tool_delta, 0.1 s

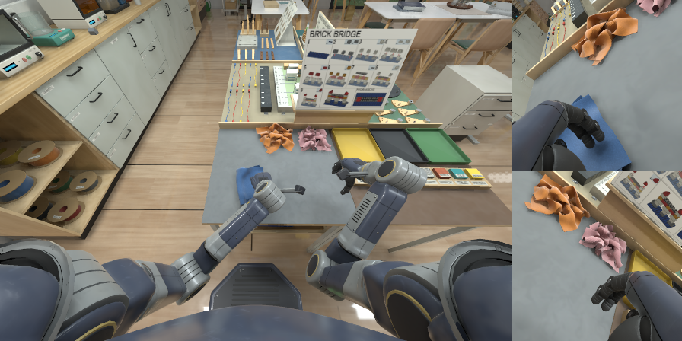R 302 521 325, -1 100 0, 0 0 100, 70, tips 15 4 124, 24 89 125, 6 89 125, -10 40 66, -21 39 60. L 37 618 340, -1 100 7, 12 7 -99, 46, tips 15 -17 124, 23 -77 125, 6 -77 125, -10 -40 66, -21 -39 59. Base. Head 0 54. Camera 645, 0 81 58, 100 0 0

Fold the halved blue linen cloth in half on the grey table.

R500500500500500500499t500500500i500501500m500500500r500500500l500500500 L499501507499500500501t500500500i500500500m500500500r500500500l500500500 B500500500
